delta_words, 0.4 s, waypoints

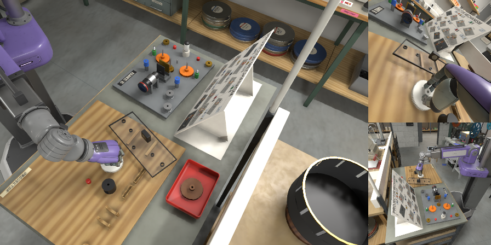R -188 808 387, 0 100 0, 91 0 42, 13, tips 15 32 122, 24 60 122, 7 60 124, -9 31 79, -18 32 70. Base. Camera 842, 5 83 56, 100 -6 0

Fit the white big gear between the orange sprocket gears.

R right 2 up 10 tipaway 0 close 13t501513495i499496499m499492497r500499496l501499497 B500500500
